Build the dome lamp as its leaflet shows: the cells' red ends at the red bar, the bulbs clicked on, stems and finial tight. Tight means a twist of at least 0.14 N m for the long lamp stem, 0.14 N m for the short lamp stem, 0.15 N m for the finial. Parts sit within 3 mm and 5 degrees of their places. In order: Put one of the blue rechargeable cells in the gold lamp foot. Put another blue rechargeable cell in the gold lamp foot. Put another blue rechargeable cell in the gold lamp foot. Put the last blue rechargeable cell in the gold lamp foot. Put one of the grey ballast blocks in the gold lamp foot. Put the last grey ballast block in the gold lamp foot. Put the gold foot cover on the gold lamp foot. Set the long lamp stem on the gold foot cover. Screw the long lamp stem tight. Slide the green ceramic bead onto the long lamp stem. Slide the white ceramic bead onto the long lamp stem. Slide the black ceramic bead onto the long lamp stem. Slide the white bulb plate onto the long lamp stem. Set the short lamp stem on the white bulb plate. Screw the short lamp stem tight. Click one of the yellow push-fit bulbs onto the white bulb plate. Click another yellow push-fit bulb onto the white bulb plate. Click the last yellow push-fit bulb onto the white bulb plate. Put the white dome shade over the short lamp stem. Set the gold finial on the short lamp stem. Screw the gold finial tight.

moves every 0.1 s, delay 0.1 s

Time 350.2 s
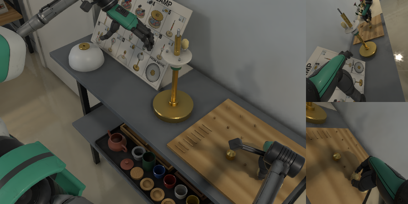C545 R579686370500600500542500591009t515529625i516563626m506543574r490540566l479539559e519629282 L481655470496600499404497529096t515536606i521370607m504370608r488370605l470377586e390643455

Rt501514496i502485495m500500497l501500497
R500497500m500500497r500500497
R499492500m500500497r500500497l501501498
R498485501t502513496m500500497l500500498
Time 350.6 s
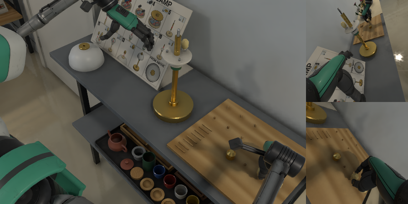C545 R579684370500600499542501591008t515530624i515561625m507543570r490540562l479540556e519628282 L481656470496600499404497529096t515536606i521370607m504370608r488370605l470377586e390643455

R497479503m500500497r500500497l500500498e500494498
R492474509500502500500m500500497r500500497l500500498e500492501
R485472517500503500500
R477472525500504500500m500500497r500501497l500501498
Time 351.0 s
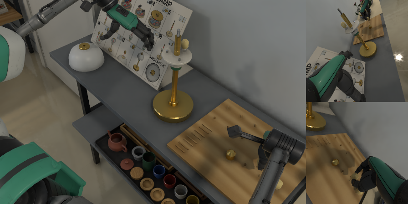C545 R576676372500600500544500590008t515530624i515561625m507544567r490540559l479540554e519627282 L481655470496600499404497529096t515536606i521370607m504370608r488370605l470377586e390642455

R472471530500505500500
R470470533500505500500
R469470534500505500500m500501498r500501499l500501499
R469470534500505500500e506482521 Le500501500
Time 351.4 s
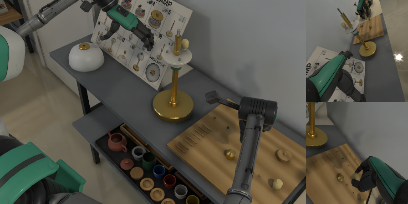C545 R564663386500600500550500587008t515530624i515561625m507544565r490541557l478541552e520623286 L481655470496600499404497529096t515536606i521370607m504370608r488370605l470377586e390642455

R469470534500506500500
R469470534500506500500r499501499
R469471534500505500500
R469471534500505500500
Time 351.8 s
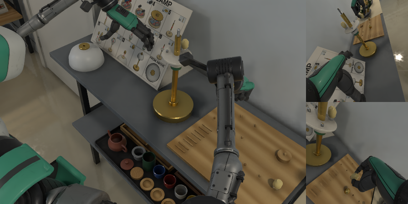C545 R549648402500600500558500582008t515530624i515561625m507545563r490542556l478542551e523613300 L481655470496600499404497529096t515536606i521370607m504370608r488370605l470377586e390643455

R469471534500506500500e499476533
R469470534500506500500e496474535
R469470534500505500500e493474537
R469471533500505500500
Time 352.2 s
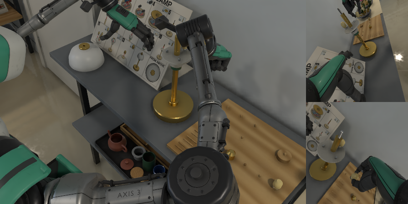C545 R537637415500600499564501577008t515530624i515561625m507545563r490542556l478542551e522605311 L481655470496600499404497529096t515536606i521370607m504370608r488370605l470377586e390643455

R470473532500505499500
R475480527500504499500
R481488521501504500500
R489496512
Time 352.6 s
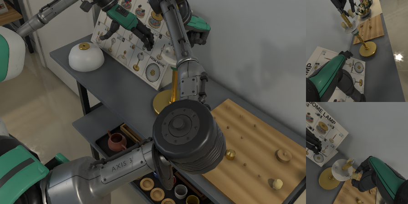C545 R524627429500600500570500572008t515530624i515561625m507545563r490542556l478542551e517596329 L481655470496600499404497529096t515536606i521370607m504370608r488370605l470377586e390643455

R495501505
hold
hold
hold
hold
